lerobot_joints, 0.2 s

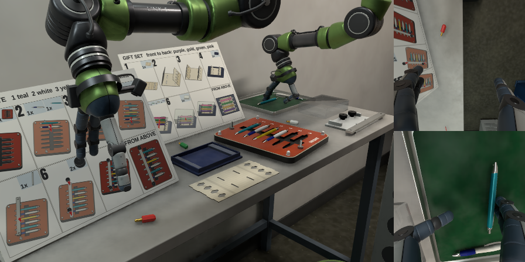R joints -6 13 67 2 -115 4, 481 -174 16, 9 0 -100, 100 3 9, 75, tips 0 -18 129, 12 74 147, -12 74 147. L joints 80 38 56 -40 -95 -90, 120 828 187, 0 0 -100, -99 13 0, 126, tips 0 75 145, 12 -74 147, -12 -74 147. Torso joints 816. Base. Camera -395 1100 449, 69 -64 -34, -68 -73 -1
{"right_j1.pos": -6.0, "right_j2.pos": 13.1, "right_j3.pos": 66.9, "right_j4.pos": 2.4, "right_j5.pos": -114.7, "right_j6.pos": 4.4, "right_grip.pos": 59, "right_thumb_x.pos": 0.0, "right_thumb_y.pos": -18.0, "right_thumb_z.pos": 129.2, "right_index_x.pos": 11.5, "right_index_y.pos": 74.1, "right_index_z.pos": 146.8, "right_middle_x.pos": -11.5, "right_middle_y.pos": 74.1, "right_middle_z.pos": 146.8, "left_j1.pos": 79.7, "left_j2.pos": 38.1, "left_j3.pos": 55.8, "left_j4.pos": -40.1, "left_j5.pos": -94.7, "left_j6.pos": -90.3, "left_grip.pos": 100, "left_thumb_x.pos": 0.0, "left_thumb_y.pos": 75.2, "left_thumb_z.pos": 145.4, "left_index_x.pos": 11.5, "left_index_y.pos": -74.1, "left_index_z.pos": 146.5, "left_middle_x.pos": -11.5, "left_middle_y.pos": -74.1, "left_middle_z.pos": 146.5, "t1.pos": 815.9, "forward.pos": 0.0, "left.pos": 0.0, "turn_left.pos": 0.0}

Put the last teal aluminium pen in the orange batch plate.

{"right_j1.pos": -6.0, "right_j2.pos": 13.1, "right_j3.pos": 66.9, "right_j4.pos": 2.4, "right_j5.pos": -114.8, "right_j6.pos": 4.5, "right_grip.pos": 59, "right_thumb_x.pos": 0.0, "right_thumb_y.pos": -17.8, "right_thumb_z.pos": 129.2, "right_index_x.pos": 11.5, "right_index_y.pos": 74.0, "right_index_z.pos": 146.9, "right_middle_x.pos": -11.5, "right_middle_y.pos": 73.8, "right_middle_z.pos": 146.9, "left_j1.pos": 79.7, "left_j2.pos": 38.1, "left_j3.pos": 55.8, "left_j4.pos": -40.1, "left_j5.pos": -94.7, "left_j6.pos": -90.3, "left_grip.pos": 100, "left_thumb_x.pos": 0.0, "left_thumb_y.pos": 75.2, "left_thumb_z.pos": 145.4, "left_index_x.pos": 11.5, "left_index_y.pos": -74.1, "left_index_z.pos": 146.5, "left_middle_x.pos": -11.5, "left_middle_y.pos": -74.1, "left_middle_z.pos": 146.5, "t1.pos": 815.9, "forward.pos": -0.1, "left.pos": 0.0, "turn_left.pos": 0.0}
